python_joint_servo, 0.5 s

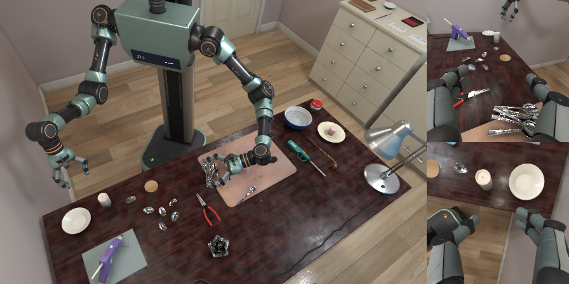R joints 47 -3 65 15 -100 37, 672 -141 885, 17 29 -94, 86 -51 0, 62, tips 0 -40 146, 12 39 146, -12 39 146. L joints -1 53 82 123 -71 2, 499 355 884, 39 -84 -37, -91 -42 1, 100, tips 0 59 145, 12 -58 146, -12 -58 146. Torso joints 662. Camera 1046 450 1830, -60 -10 -80, -25 97 7
right.servo_j([0.826, -0.058, 1.127, 0.254, -1.753, 0.650])
right.gripper.move(0.062)
right.move_thumb(0.000, -0.040, 0.146)
right.move_index(0.012, 0.039, 0.146)
right.move_middle(-0.012, 0.039, 0.146)
left.servo_j([-0.016, 0.930, 1.437, 2.142, -1.231, 0.033])
left.gripper.move(0.100)
left.move_thumb(0.000, 0.059, 0.145)
left.move_index(0.012, -0.058, 0.146)
left.move_middle(-0.012, -0.058, 0.146)
torso.move(0.662)

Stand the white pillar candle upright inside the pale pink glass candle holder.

right.servo_j([1.009, -0.272, 0.768, -0.018, -1.610, 0.980])
right.move_thumb(0.000, -0.040, 0.145)
left.servo_j([-0.269, 1.170, 1.234, 2.543, -1.351, -0.330])
